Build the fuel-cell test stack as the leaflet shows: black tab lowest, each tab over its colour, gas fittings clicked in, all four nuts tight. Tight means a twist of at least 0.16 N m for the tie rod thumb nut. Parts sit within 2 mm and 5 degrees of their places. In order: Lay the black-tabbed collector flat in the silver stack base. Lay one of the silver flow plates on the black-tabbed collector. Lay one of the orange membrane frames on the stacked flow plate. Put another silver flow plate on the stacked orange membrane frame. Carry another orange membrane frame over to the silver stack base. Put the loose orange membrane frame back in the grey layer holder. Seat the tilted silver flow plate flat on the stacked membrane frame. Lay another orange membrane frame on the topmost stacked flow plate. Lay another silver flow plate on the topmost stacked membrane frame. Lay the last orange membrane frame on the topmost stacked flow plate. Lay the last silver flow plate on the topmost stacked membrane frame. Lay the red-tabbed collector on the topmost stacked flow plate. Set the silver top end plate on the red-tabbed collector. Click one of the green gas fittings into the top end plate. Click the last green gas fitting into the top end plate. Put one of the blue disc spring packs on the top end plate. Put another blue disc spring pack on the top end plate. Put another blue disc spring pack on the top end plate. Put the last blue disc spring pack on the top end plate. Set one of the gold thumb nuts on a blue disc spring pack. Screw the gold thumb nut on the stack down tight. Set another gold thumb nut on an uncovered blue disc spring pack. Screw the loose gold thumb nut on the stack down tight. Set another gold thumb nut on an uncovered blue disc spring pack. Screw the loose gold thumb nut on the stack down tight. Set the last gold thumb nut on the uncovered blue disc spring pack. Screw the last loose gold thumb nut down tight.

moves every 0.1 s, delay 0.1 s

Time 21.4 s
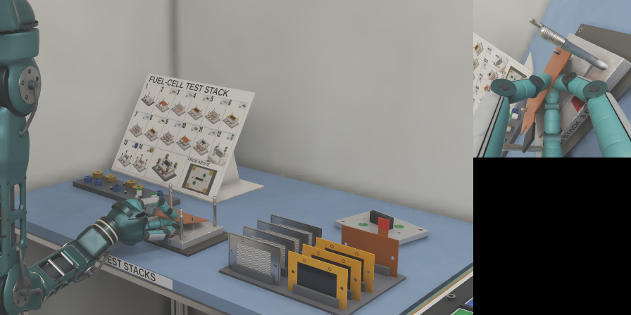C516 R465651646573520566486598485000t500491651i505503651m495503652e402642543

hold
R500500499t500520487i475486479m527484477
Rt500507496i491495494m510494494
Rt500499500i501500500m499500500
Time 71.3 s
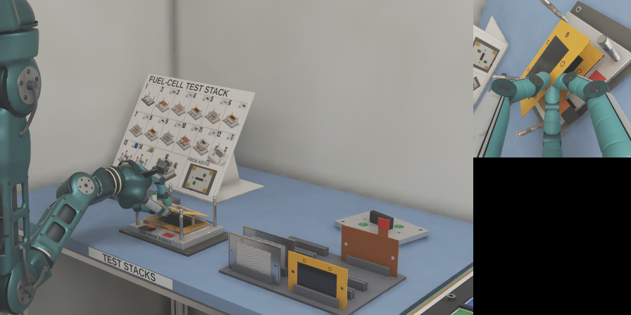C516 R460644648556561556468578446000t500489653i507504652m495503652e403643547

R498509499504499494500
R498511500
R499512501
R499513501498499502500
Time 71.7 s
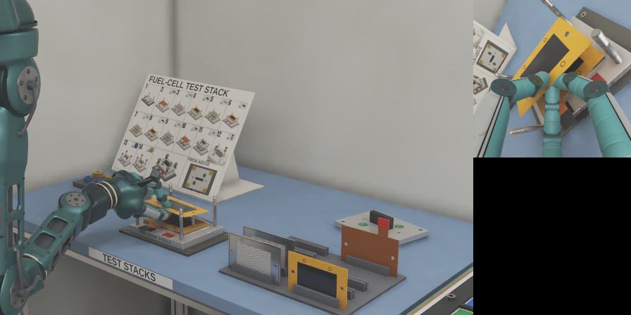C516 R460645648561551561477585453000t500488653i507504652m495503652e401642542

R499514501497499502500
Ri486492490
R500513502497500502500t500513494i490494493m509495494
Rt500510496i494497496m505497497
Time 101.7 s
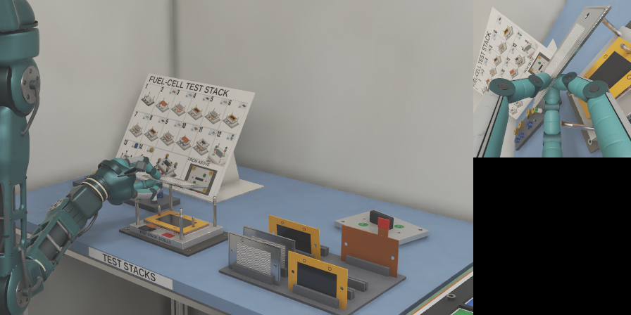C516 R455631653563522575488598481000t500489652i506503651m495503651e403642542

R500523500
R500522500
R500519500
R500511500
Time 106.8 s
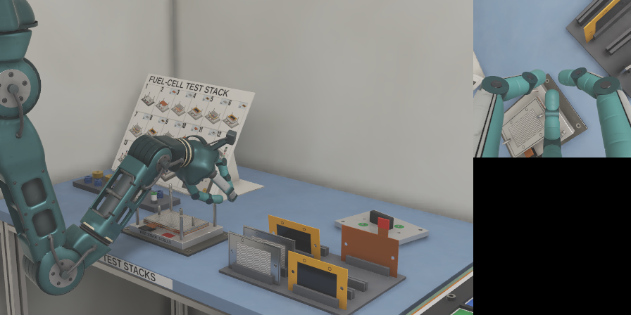C516 R496631633550576542473560424019t500482653i515509652m484509652e422641567

R530499489487506513500
R531499488488507513500
R532498487489508514500
R533498487491509514500
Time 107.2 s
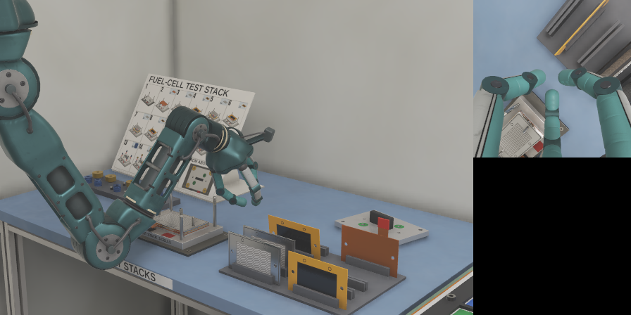C516 R509631628537590521457537417019t500482653i515509652m484509652e441633578

R535500486492510513500
R535503486493511512500
R528509488496508508500
R518513492498505504500
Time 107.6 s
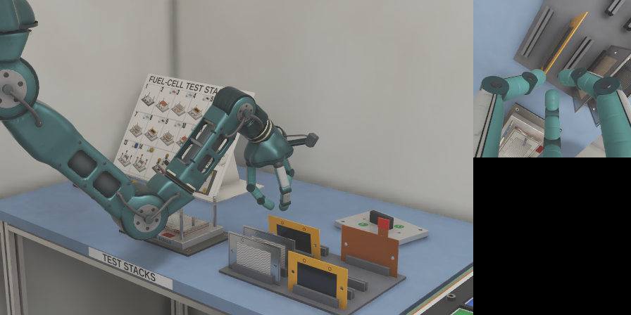C516 R526631621518598503438514423019t500482653i515509652m484509652e460619583

R508509496
R502503499
hold
hold
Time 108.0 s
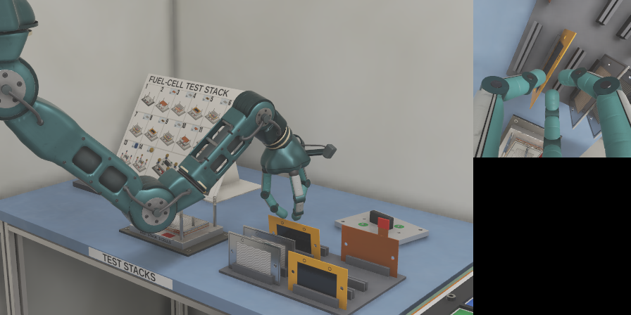C516 R529635619516599502435511425019t500482653i515509652m484509652e460619582

R500506501t500501500
R500513501t500504498i496497498m504498498
R499516501501500500500t500502500i499499500m501499500
R499514501t500503499i496498499m504498499
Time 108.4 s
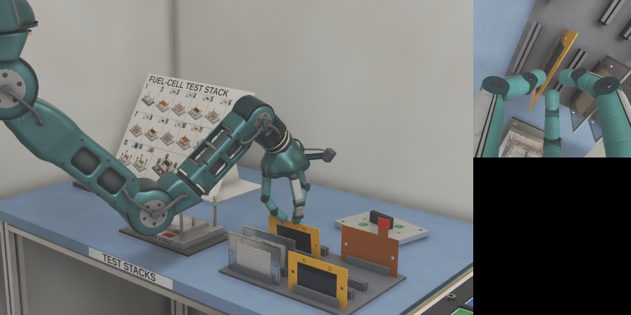C516 R529639619516599502435512425016t500484652i514508652m486508652e459621581

R500508501t500505498i493496497m507496497
Rt500499501i501501501m500500501
R500500500t500498501
Rt500499501i502501502m498501502
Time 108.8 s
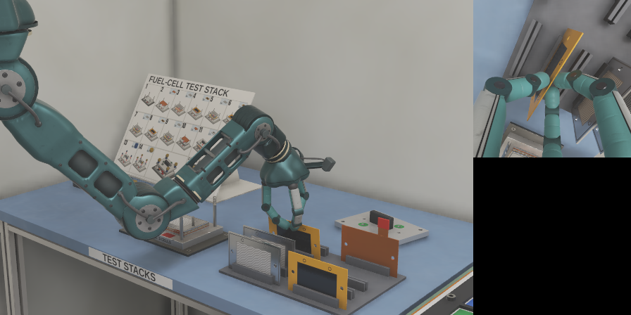C516 R529642620516599503435512425007t500487651i509505650m490506650e458621581

Rt500505500i497498501m503498501
Rt500505500
Rt500505500i496497500m504498500
Rt500499500i495497500m505497500
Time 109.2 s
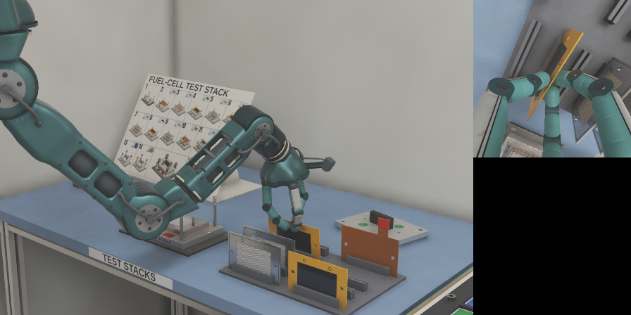C516 R529641620516599503435512425007t500488652i510506653m490506653e458621581

Rt500499500i495497500m505497500
Ri499500500m505497500
Rt500507498i494497496m506497496
Rt500512495i488493491m511493491
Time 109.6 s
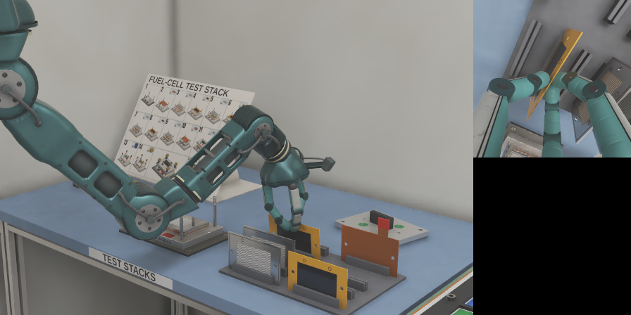C516 R529641620516599503435512425003t500487653i508504654m493504654e458621581

Rt500515492i483490488m516491487
R500498500t500513493
R500486500500499500500t500513493m515491489
R498474501500498498500m515492490
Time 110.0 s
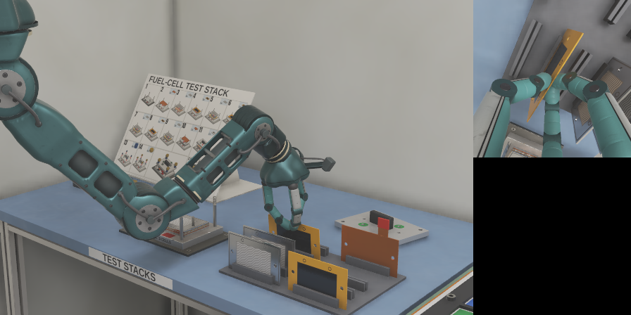C516 R529641620516599503435512425000t500490652i506503652m494503652e458621581

R491468504502495493500
R482470508504491489500
R476479511505489487500
R473488513506489486500
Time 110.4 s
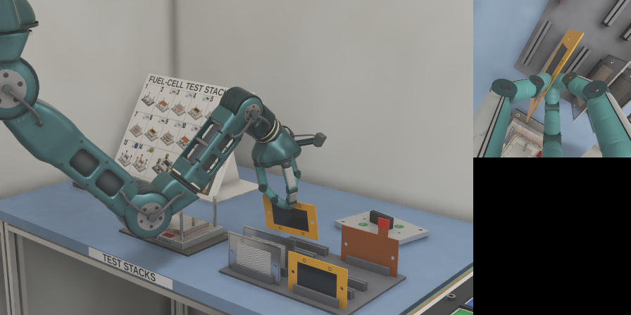C516 R525629622525597508443521420000t500490652i506503652m494503652e457621582

R472495514508490486500
R473499513509491486500
R474500513510492487500
R473499513511492487500
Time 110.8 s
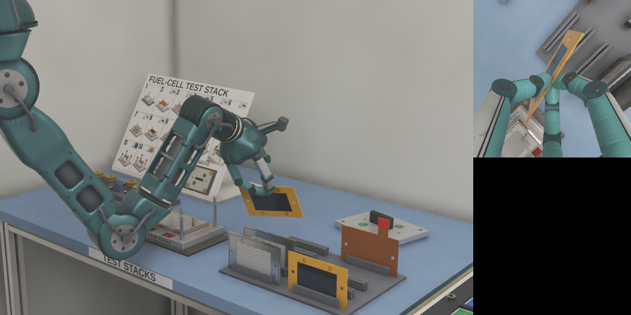C516 R512625628545586526465544417000t500490652i506503652m494503652e440634576

R474499512512494487500
R474500513514495488500
R475500513515496490500
R475499512516498491500
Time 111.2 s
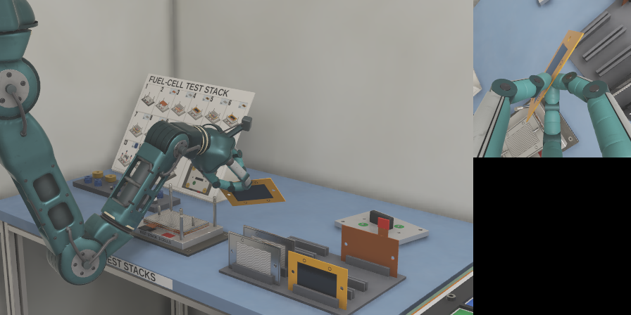C516 R501624635556569546482564425000t500490652i506503652m494503652e422641567

R474499513517499491500
R473500514518499492500
R472500514518500494500
R470499515518500495500
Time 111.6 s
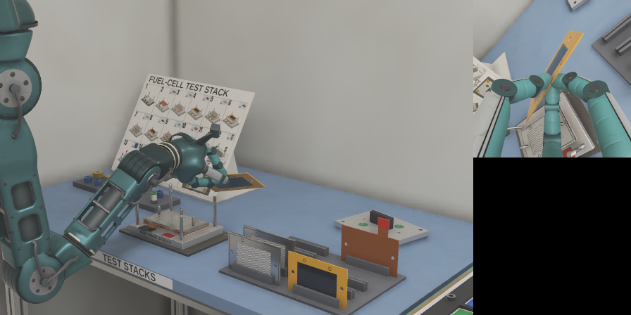C516 R489623641562548562492583445000t500490652i506503652m494503652e407644557

R467499518519500496500t500513493
R464499520519500497500
R462502519517500499500
R464508516514501501500
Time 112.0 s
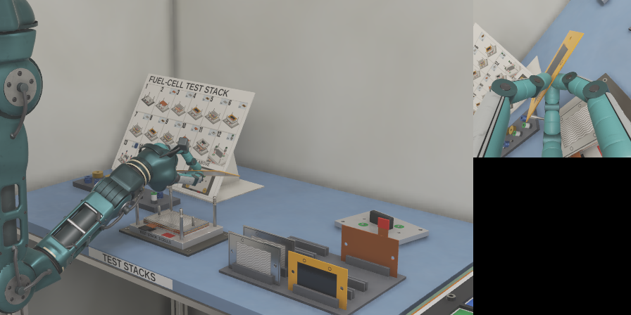C516 R476623647564528571496594466000t500490652i506503652m494503652e401643550

R471519510510504503500
R479530502507507504500
R487536496504507504500
R492536494501506503500
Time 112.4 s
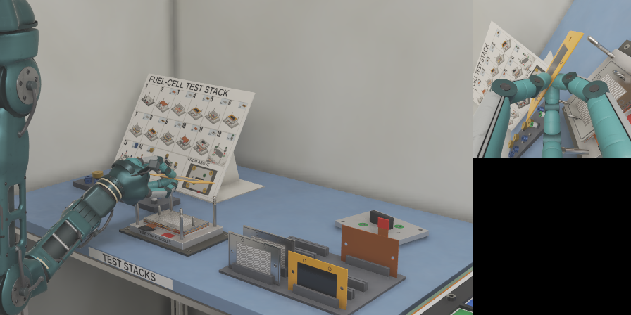C516 R463631651567519571491598482000t500490652i506503652m494503652e402643544

R495529494
R497520496500501501500
R499510498
hold
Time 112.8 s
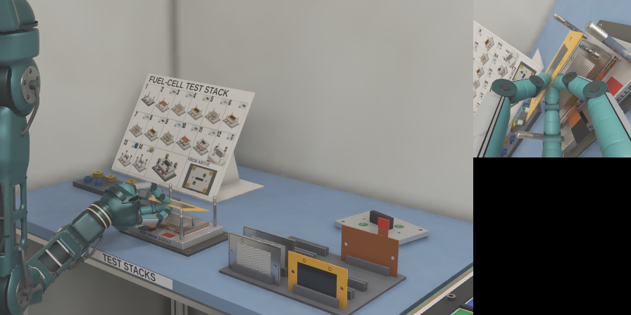C516 R460644649571520568487598484000t500490652i506503652m494503652e403642543

hold
hold
R500504500501501498500
R500508500503501496500
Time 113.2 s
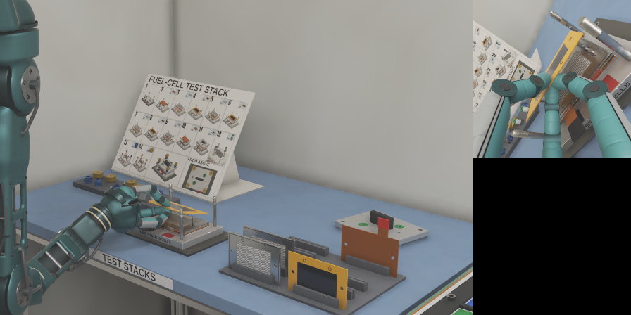C516 R460645648571519567488598485000t500490652i506503652m494503652e403642543

R499510501501501497500
R500509500499501500500
R500506500499500501500
hold
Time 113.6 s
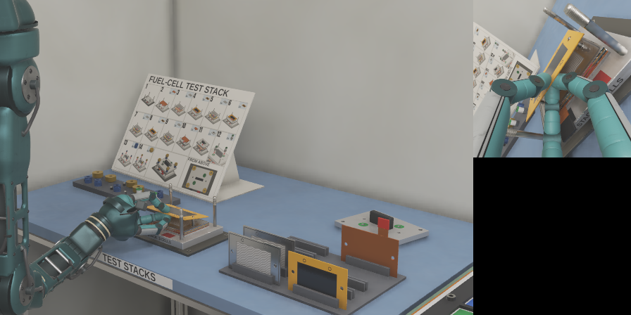C516 R460648649572517567489598486000t500490652i506503652m494503652e403643544

hold
hold
Rt500507497i492495495m508495495
Rt500499500i499500500m501500500
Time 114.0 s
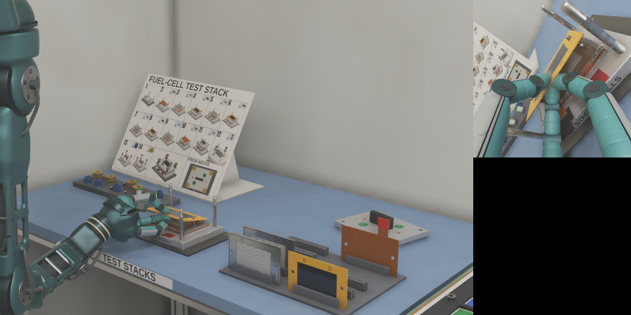C516 R460649649572518567489598485000t500490652i506504652m494503652e403643544

Ri501500500m499500500
Rt500499500i501501500m499501500
Rt500499499i502501499m498501499
Rt500498499i502501499m498501499
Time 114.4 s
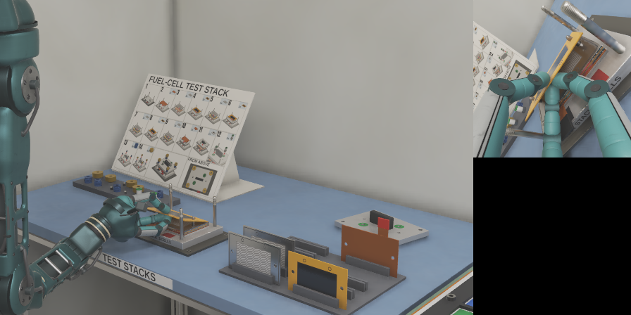C516 R460649649572518567489598485004t500488653i508504652m492505652e403643544

Rt500497500i503502500m497502500
Rt500498500m497502500
R498500497t500499500
R495500493t500501500m498501500
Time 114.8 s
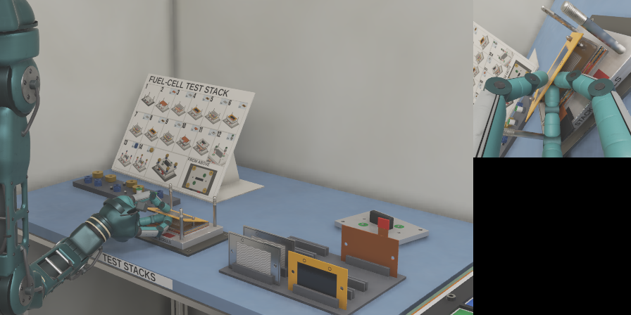C516 R460649648572518567489598485009t500485652i510506652m490506652e403643544

R493498492t500497500i505503500m495503500
R493494492m495503501
R498487498500499500500m496502501
R507476508499497500500
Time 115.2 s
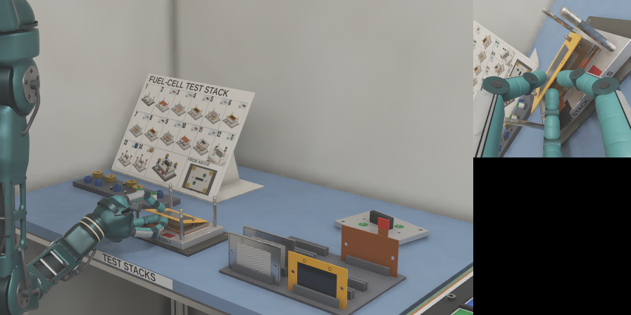C516 R457647645572518567489598485017t500483652i514508652m485508652e403642540

R517468512497495500500t500499500
R525466509493493499500
R530472499489493499500
R532483485486496501500
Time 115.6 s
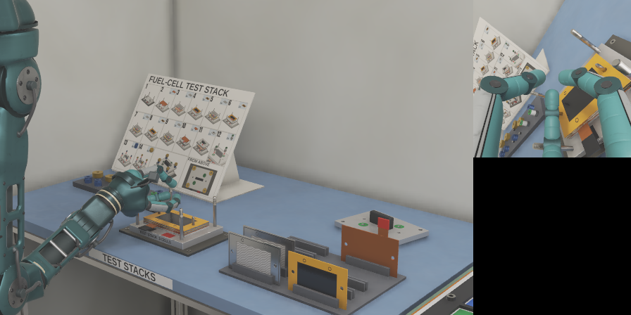C516 R466634649566523571492597477019t500482652i515509652m485509652e401642543

R527491479486497502500
R520495481487498502500
R517498484487500503500
R517500484487500504500
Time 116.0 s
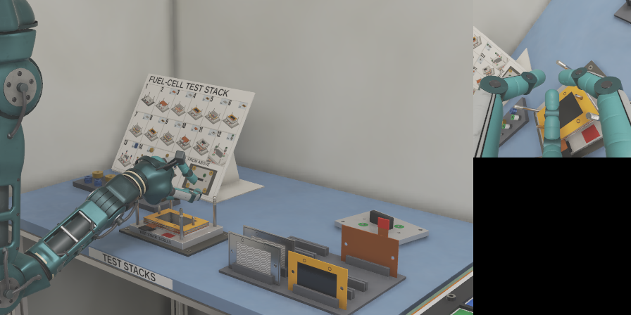C516 R477630642563539567491590457019t500482652i515509652m485509652e398643546

R519499483485499505500
R520498482483499506500
R520498482482500507500
R518499483482500507500
